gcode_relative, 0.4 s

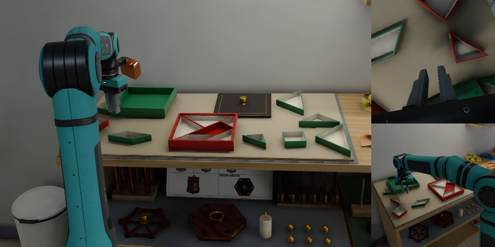R 647 313 888, 0 -1 -100, 12 99 -1, 17. Camera -607 -612 1556, 80 42 -43, 43 -90 -6

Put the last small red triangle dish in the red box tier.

G91 G1 X-1.6 Y31.0 Z-12.4 A0.0 B-0.1 C1.5 S17.0
